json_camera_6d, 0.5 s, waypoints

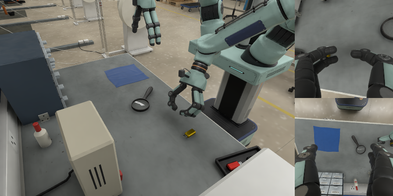R -14 -288 807, -1 79 61, 52 53 -67, 152, tips 0 -92 177, 15 90 178, -15 90 178. L 125 58 714, -40 91 9, -56 -32 76, 35, tips 0 30 158, 15 -28 160, -15 -28 160. Camera 532, 1 -79 -61
{"right": {"position": [-0.014, -0.288, 0.807], "rotation": [0.855, -0.315, 0.413, 0.519, 0.527, -0.673], "gripper": 0.152, "thumb": [0.000, -0.092, 0.177], "index": [0.015, 0.090, 0.178], "middle": [-0.015, 0.090, 0.178]}, "left": {"position": [0.125, 0.058, 0.714], "rotation": [-0.725, -0.252, -0.642, -0.561, -0.325, 0.761], "gripper": 0.035, "thumb": [0.000, 0.030, 0.158], "index": [0.015, -0.028, 0.160], "middle": [-0.015, -0.028, 0.160]}}

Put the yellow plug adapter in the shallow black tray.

{"right": {"position": [-0.014, -0.289, 0.807], "rotation": [0.855, -0.315, 0.413, 0.519, 0.527, -0.673], "gripper": 0.152, "thumb": [0.000, -0.092, 0.177], "index": [0.015, 0.090, 0.178], "middle": [-0.015, 0.090, 0.178]}, "left": {"position": [0.148, 0.102, 0.671], "rotation": [-0.794, -0.394, -0.463, -0.307, -0.397, 0.865], "gripper": 0.035, "thumb": [0.000, 0.030, 0.159], "index": [0.015, -0.028, 0.160], "middle": [-0.015, -0.028, 0.160]}}
